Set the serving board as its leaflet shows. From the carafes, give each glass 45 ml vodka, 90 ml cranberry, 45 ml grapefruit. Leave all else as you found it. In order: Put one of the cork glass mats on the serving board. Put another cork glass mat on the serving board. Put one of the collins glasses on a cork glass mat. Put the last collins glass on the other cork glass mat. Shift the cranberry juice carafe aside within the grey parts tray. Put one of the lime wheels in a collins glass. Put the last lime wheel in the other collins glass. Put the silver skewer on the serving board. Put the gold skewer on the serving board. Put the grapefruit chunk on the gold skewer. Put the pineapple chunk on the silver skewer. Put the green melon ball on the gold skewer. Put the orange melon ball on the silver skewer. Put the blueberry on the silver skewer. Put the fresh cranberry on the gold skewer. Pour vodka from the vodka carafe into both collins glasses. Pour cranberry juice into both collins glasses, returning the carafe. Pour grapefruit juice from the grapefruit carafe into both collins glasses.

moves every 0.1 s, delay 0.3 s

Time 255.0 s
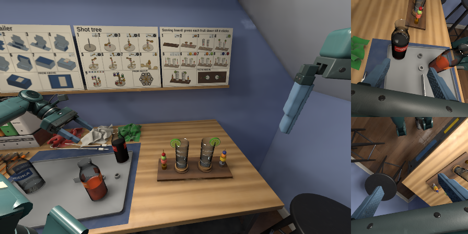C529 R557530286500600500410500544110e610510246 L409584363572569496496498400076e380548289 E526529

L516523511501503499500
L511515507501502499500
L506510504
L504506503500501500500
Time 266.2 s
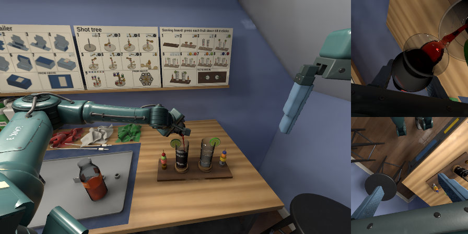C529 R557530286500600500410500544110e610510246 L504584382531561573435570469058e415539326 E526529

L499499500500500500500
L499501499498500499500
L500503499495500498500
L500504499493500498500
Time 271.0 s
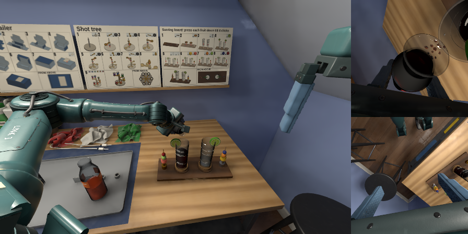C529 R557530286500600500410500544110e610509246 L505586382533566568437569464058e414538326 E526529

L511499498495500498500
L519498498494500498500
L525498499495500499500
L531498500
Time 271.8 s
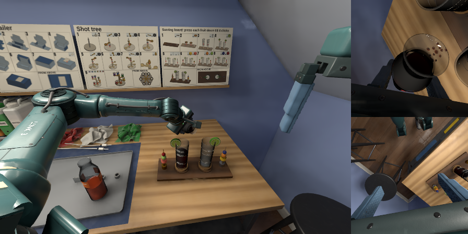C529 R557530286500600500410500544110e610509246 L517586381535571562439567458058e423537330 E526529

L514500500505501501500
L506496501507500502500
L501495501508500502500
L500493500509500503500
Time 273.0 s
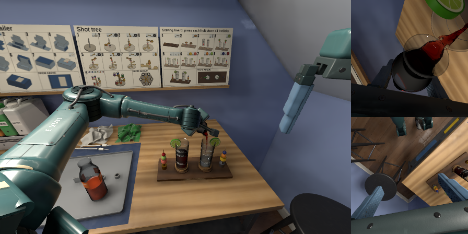C529 R557530286500600500410500544110e610510246 L529583382530557576434570474058e439536334 E526529

L500498500502500501500
L500498500
L500498499502500500500
hold
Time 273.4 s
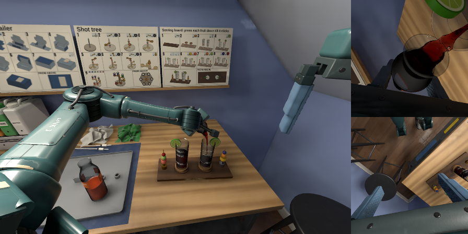C529 R557530286500600500410500544110e610510246 L529582382530556578434571475058e439536334 E526529

L500499499502500501500
L499498500502500501500
hold
L500498500502500500500
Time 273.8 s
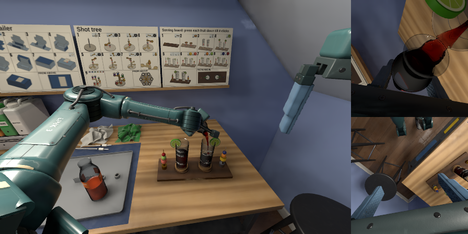C529 R557530286500600500410500544110e610510246 L529582382530554579433571477058e439536334 E526529

L501498499
L501498498502500501500
hold
L500498499502500501500
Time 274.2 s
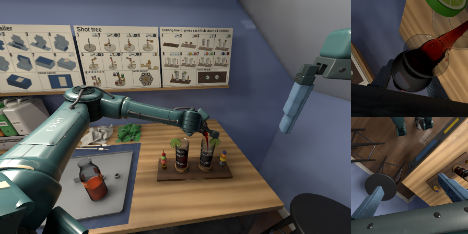C529 R557530286500600500410500544110e610510246 L529581382530552580433571478058e439536334 E526529

L499498500
L499498500502500500500
L499497500502500500500e500495499
Le502497500
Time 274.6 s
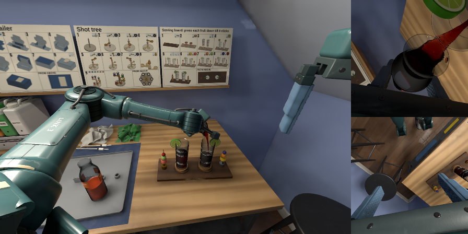C529 R557530286500600500410500544110e610510246 L529581382529551581432571480058e440536334 E526529

hold
hold
hold
L500500499499500500500
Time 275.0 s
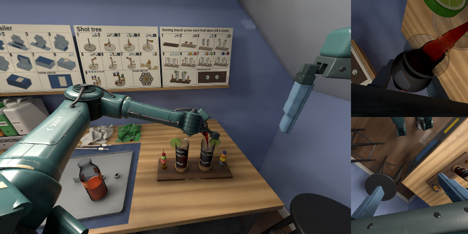C529 R556530286500600500410500544110e610510246 L529581382529550582432571481058e440536334 E526529

L500500499
L500499500499500500500
hold
L500499500
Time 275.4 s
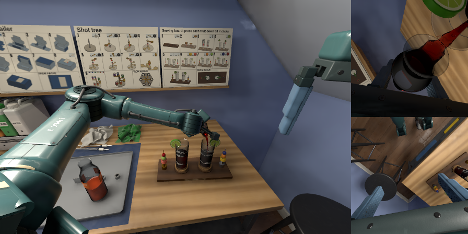C529 R557531286500600500410500544110e611510246 L529581381529551581432571480058e440536334 E526529

hold
hold
hold
L500500499499500499500
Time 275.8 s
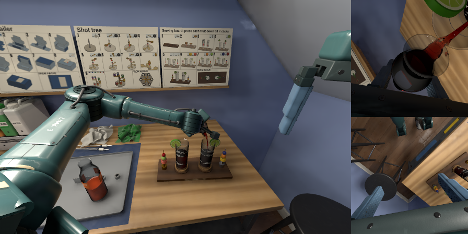C529 R557531286500600500410500544110e611510246 L529581382529551581432570479058e440536334 E526529

L500502500498500499500
L500504500495500498500
L500506501493500498500
L499505501494500498500
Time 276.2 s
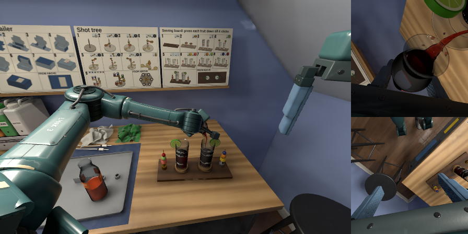C529 R557531286500600500410500544110e611510246 L529581381529552580433571479058e440536334 E526529

hold
hold
L500499499500500500500
hold
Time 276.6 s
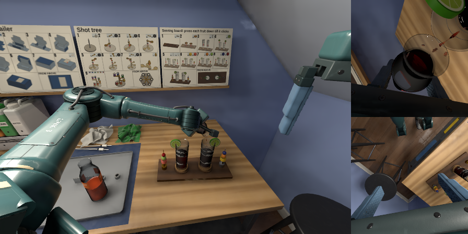C529 R557531286500600500410500544110e611510246 L529584382531558576434570473058e439537334 E526529

hold
hold
hold
hold
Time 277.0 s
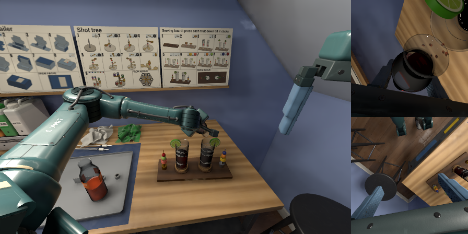C529 R557531286500600500410500544110e611510246 L529584382531558575434570472058e438537334 E526529

hold
hold
L500497500504500501500
L500494499507500502500
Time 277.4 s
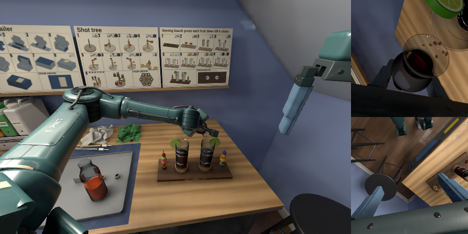C529 R557531286500600500410500544110e611510246 L529584382531558575434570473058e438537334 E526529

L500494499506500502500
L500495500504500501500
L500497500
L501498499502500501500
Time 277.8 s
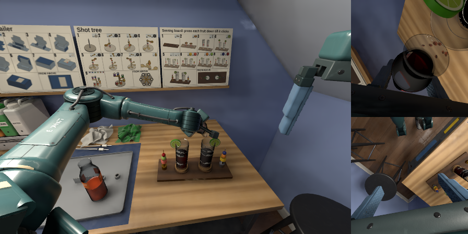C529 R557531286500600500410500544110e611510246 L529583382530554579433571477058e439537334 E526529

L501499499501500500500
hold
hold
hold
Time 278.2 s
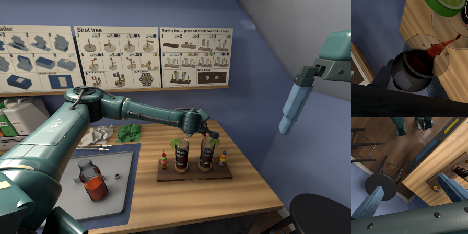C529 R557531286500600500410500544110e611510246 L529582382529552580432571479058e439537334 E526529

hold
hold
hold
L500500500499500500500e499495499
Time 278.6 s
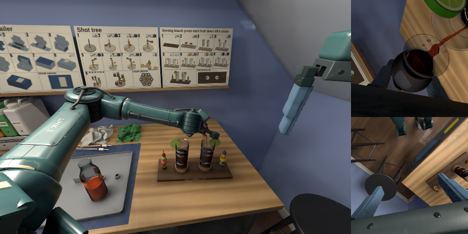C529 R557531286500600500410500544110e611510246 L529582382529552580433571479058e439537334 E526529

L500503500495500499500
L500505500492500498500
L499504501494500498500
hold
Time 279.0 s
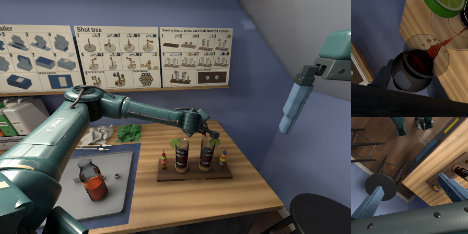C529 R557530286500600500410500544110e611509246 L529582382530553579433571478058e439536334 E526529

hold
hold
hold
hold
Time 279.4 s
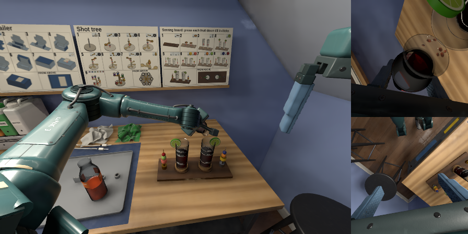C529 R557530286500600500410500544110e610509246 L529583382531558575434570473058e439536334 E526529

hold
hold
hold
hold
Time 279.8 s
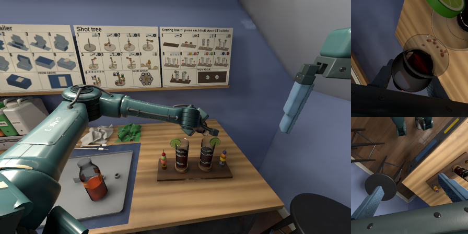C529 R557530286500600500410500544110e610509246 L529583382531558575434570473058e439536334 E526529

hold
hold
hold
hold
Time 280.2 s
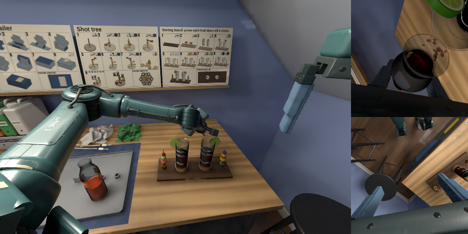C529 R557530286500600500410500544110e610510246 L529583382531558575434570473058e439536334 E526529

hold
hold
hold
hold
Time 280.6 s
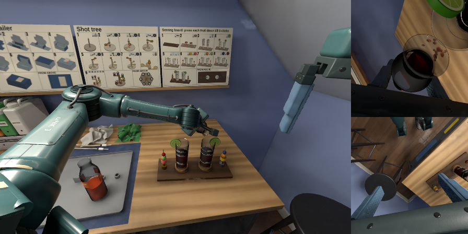C529 R557530286500600500410500544110e610510246 L529583382531558575434570473058e439536334 E526529

hold
hold
L490499497497499499500
L478498494493498497500
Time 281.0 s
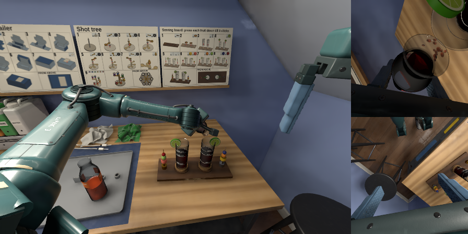C529 R557530286500600500410500544110e610509246 L529583382531558575434570473058e439536334 E526529

L464498492488497495500
L455500491485497494500e453499485
L449502491483496493500e449500480
L448503491482496493500e451504477
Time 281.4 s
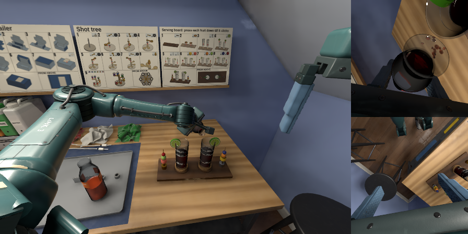C529 R557530286500600500410500544110e610510246 L520583380531564570438570464058e430536332 E526529

L448504491482496493500e453507474
L448505490483496493500e457509472
L449508489483496492500e459510469
L450511489483496492500
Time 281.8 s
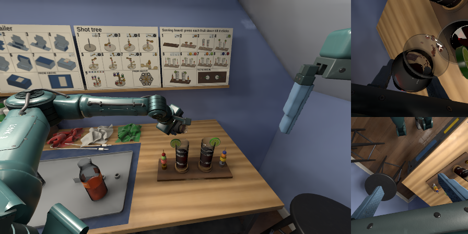C529 R557530286500600500410500544110e610510246 L502584377534575556446565446058e414536325 E526529

L450514491483496491500
L451515491483496491500
L451516490483496491500
L452515489483496492500
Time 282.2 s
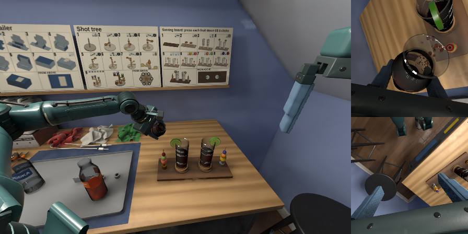C529 R557530286500600500410500544110e610509246 L481588373541583538456555429058e397540313 E526529

L452515490483496492500
L451515491483496491500
L450513492483496491500
L448511491484495491500
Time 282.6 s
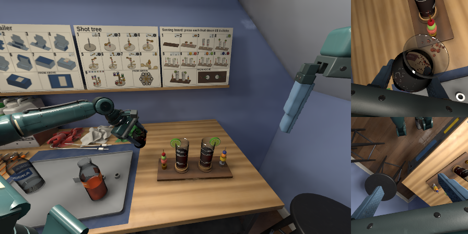C529 R557530286500600500410500544110e610509246 L461595369550584520467540414058e386545301 E526529

L447508490484495491500
L447505489485496491500
L448501490486496491500
L450500492487496491500
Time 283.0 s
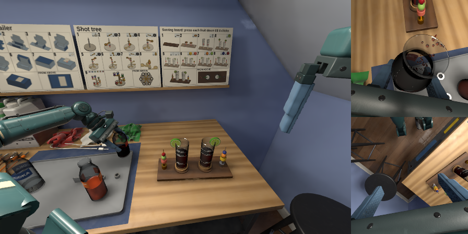C529 R557530286500600500410500544110e610509246 L439600365561579503477521405058e382547293 E526529

L459503494489497493500
L471508496492498495500
L485512497
L495513499
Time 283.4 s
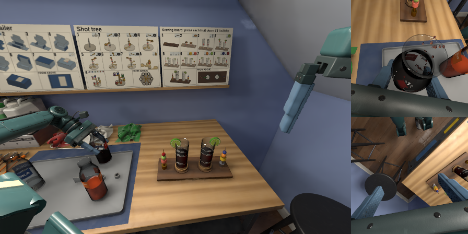C529 R557530286500600500410500544110e610509246 L418601361571570492485505401056e381548291 E526529

L500510499500500500500
L501507500
L500506499
L500506499499500500500
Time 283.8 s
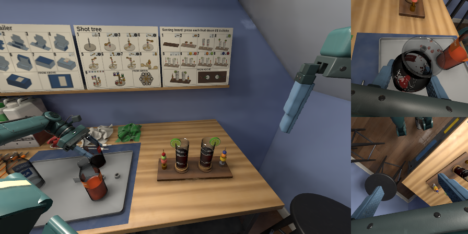C529 R557530286500600500410500544110e610509246 L412606361573567490486500401057e383548294 E526529

hold
hold
L500495499
L501485500
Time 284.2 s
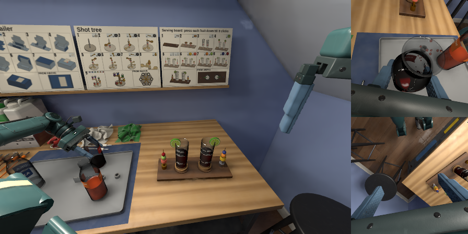C529 R556530286500600500410500544110e610510246 L412606361573567490486500401057e383548295 E526529

L506479502502500501500
L514483503505501503500
L527491505508503506500
L539498507511505508500
